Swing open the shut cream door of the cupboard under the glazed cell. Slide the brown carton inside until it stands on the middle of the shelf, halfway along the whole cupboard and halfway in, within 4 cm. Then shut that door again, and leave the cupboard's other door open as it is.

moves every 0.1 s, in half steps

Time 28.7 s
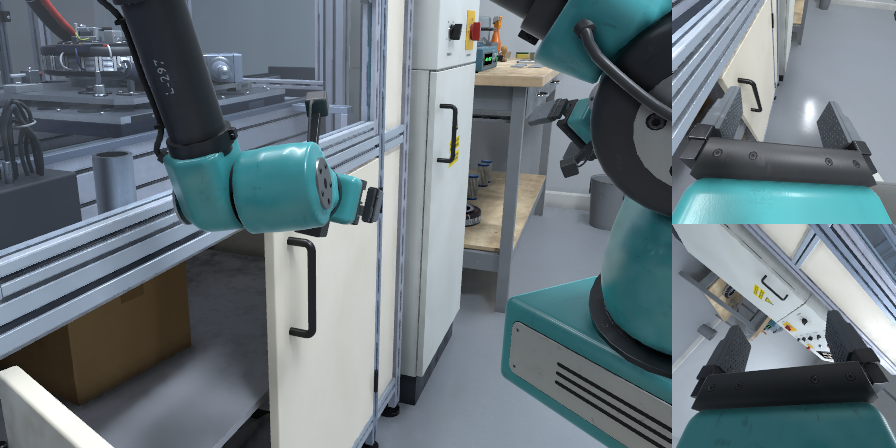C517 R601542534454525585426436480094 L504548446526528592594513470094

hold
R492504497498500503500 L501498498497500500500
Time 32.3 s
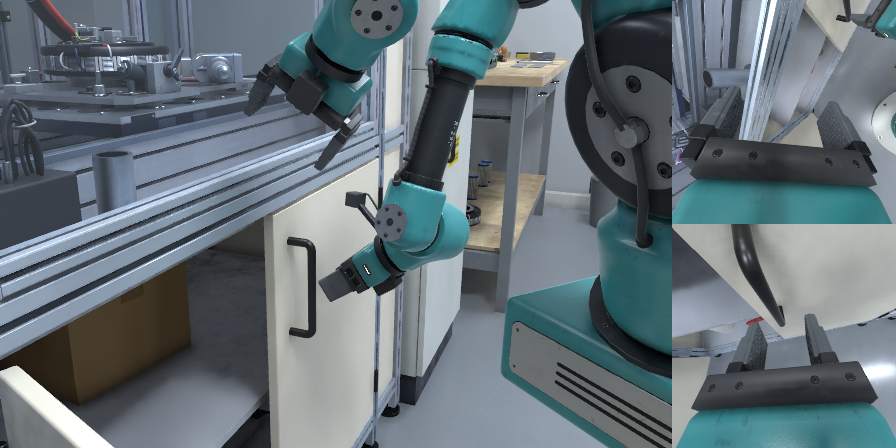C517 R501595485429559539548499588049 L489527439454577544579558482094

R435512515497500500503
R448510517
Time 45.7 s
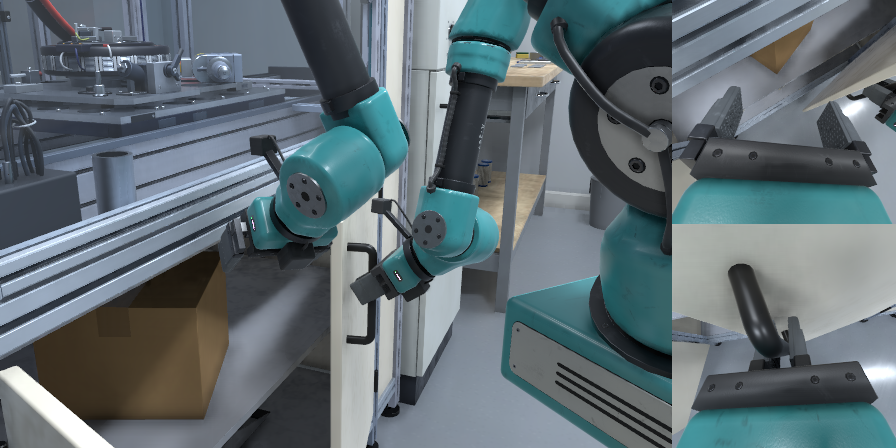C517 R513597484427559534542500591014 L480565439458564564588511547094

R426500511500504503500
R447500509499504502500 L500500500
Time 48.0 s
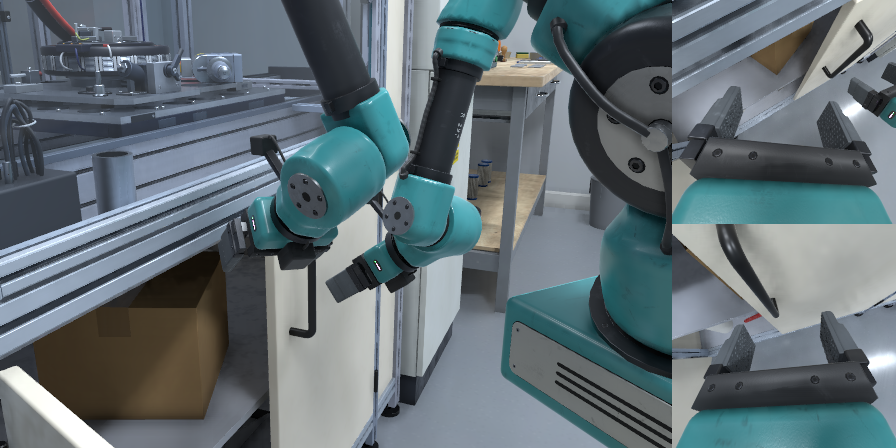C517 R511593484433561543554500584087 L480565439457564564587511548094

R535494493501504498500
R518498496
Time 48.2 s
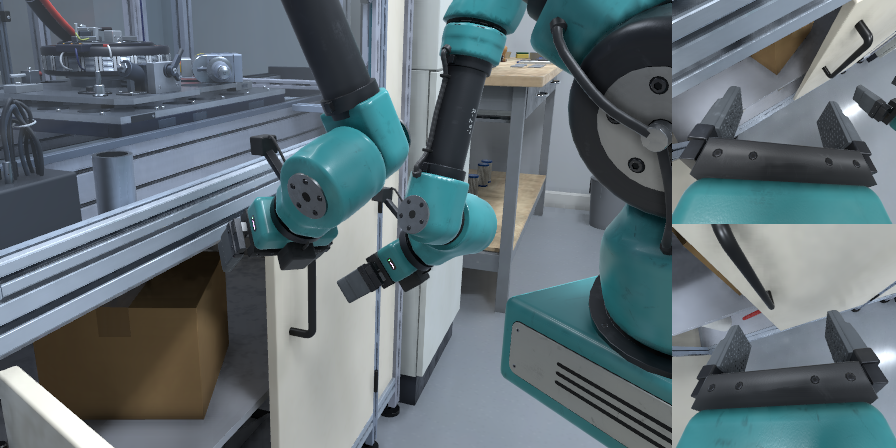C517 R515592484434561544555500583094 L480565439457564564587511548094

hold
hold
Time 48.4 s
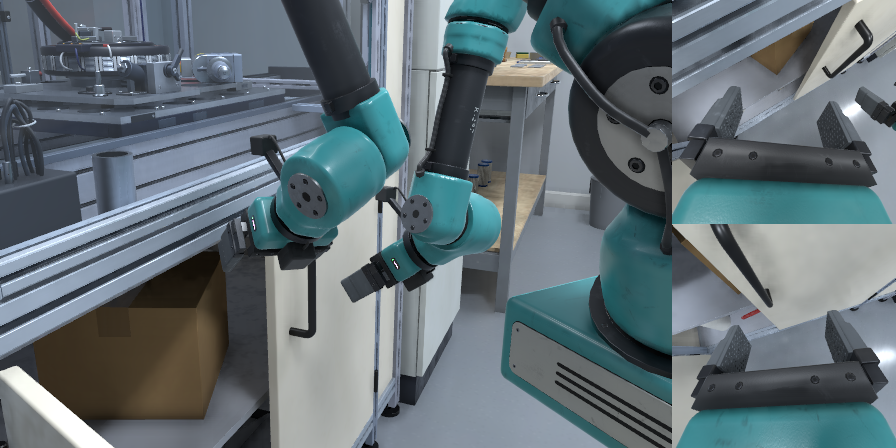C517 R515592483434561544555499583094 L480565439457564564587511548094

hold
hold
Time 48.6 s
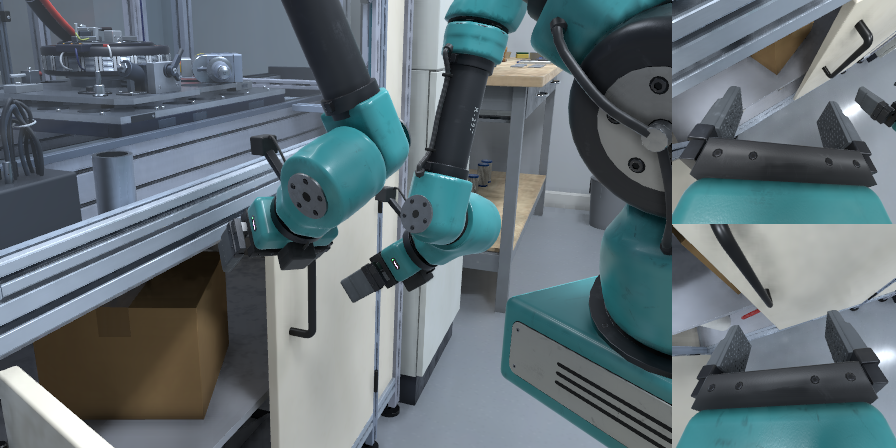C517 R515592483434561544555499583094 L480565439457564564587511548094

hold
hold
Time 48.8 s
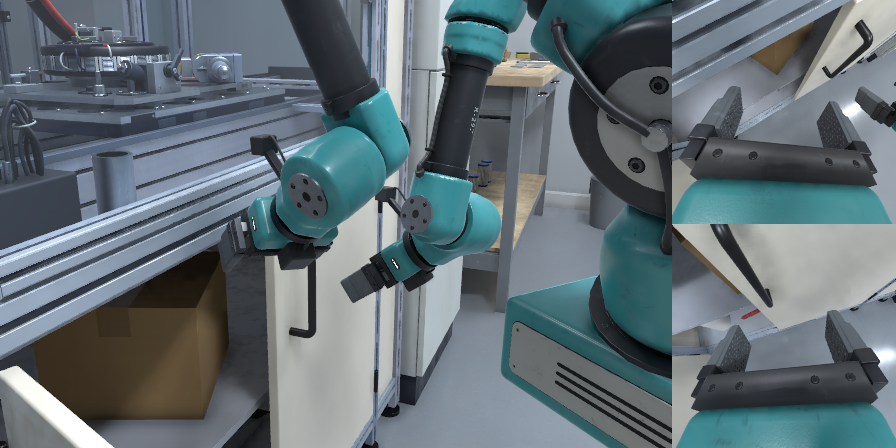C517 R515592483434561544555499583094 L480565439457564564587511548094

hold
hold
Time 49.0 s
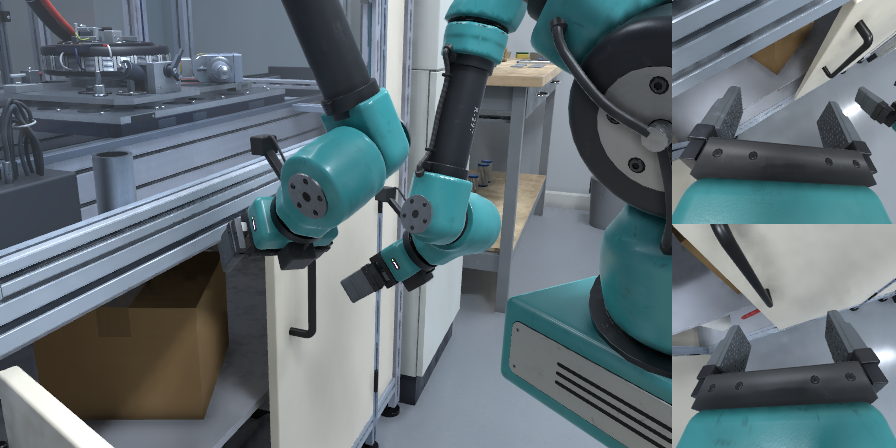C517 R515592483434561544555499583094 L480565439457564564587511548094

done
